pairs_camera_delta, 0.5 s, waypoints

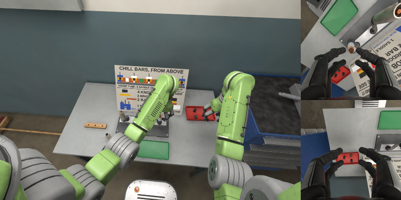R 317 85 702, 0 57 82, -100 -7 5, 39, tips 18 -27 146, 18 28 146, -18 28 147, -18 -27 146. L 70 80 778, 0 57 82, -65 -62 44, 24, tips 19 20 147, 18 -20 146, -18 -20 147, -18 20 146. Base. Head 5 55. Camera 1666, 0 -57 -82

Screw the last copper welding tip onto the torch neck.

R: position x=+0 y=+0 z=+0 grip=-1 thumb thumb_x=+0 thumb_y=+1 thumb_z=+0 index index_x=+0 index_y=+0 index_z=+0 middle middle_x=+0 middle_y=+0 middle_z=+0 ring ring_x=+0 ring_y=+0 ring_z=+0 | L: position x=-9 y=-4 z=+4 rotation rx=+0.2 ry=-20.2 rz=-28.7 thumb thumb_x=+0 thumb_y=+0 thumb_z=+0 index index_x=+0 index_y=+0 index_z=+0 middle middle_x=+0 middle_y=+0 middle_z=+0 ring ring_x=+0 ring_y=+0 ring_z=+0 | base forward=+0 left=+0 turn_left=+0.0 | head pan=+0.1 tilt=+0.0
